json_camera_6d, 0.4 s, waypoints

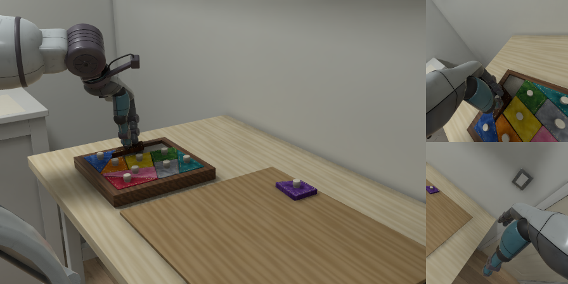R 305 15 477, 1 93 36, 73 -25 64, 119, tips 21 -13 152, 30 130 154, 6 130 155. L -201 -10 1190, 15 95 27, -4 27 -96, 5, tips 21 -42 153, 34 -66 155, 9 -69 155. Base. Camera 476, -1 -93 -36
{"right": {"position": [0.305, 0.015, 0.477], "rotation": [-0.684, -0.253, 0.684, 0.729, -0.253, 0.636], "gripper": 0.119, "thumb": [0.021, -0.013, 0.152], "index": [0.030, 0.130, 0.154], "middle": [0.006, 0.130, 0.155]}, "left": {"position": [-0.201, -0.010, 1.190], "rotation": [0.988, -0.136, -0.080, -0.040, 0.274, -0.961], "gripper": 0.005, "thumb": [0.021, -0.042, 0.153], "index": [0.034, -0.066, 0.155], "middle": [0.009, -0.069, 0.155]}, "base": [0.000, 0.000, 0.000]}

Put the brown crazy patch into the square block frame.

{"right": {"position": [0.305, 0.015, 0.477], "rotation": [-0.684, -0.252, 0.684, 0.729, -0.253, 0.636], "gripper": 0.119, "thumb": [0.021, -0.013, 0.152], "index": [0.030, 0.130, 0.154], "middle": [0.006, 0.130, 0.155]}, "left": {"position": [-0.199, -0.002, 1.191], "rotation": [0.999, -0.033, -0.044, -0.030, 0.337, -0.941], "gripper": 0.000, "thumb": [0.021, -0.046, 0.152], "index": [0.033, -0.065, 0.154], "middle": [0.009, -0.066, 0.153]}, "base": [0.000, 0.000, 0.000]}
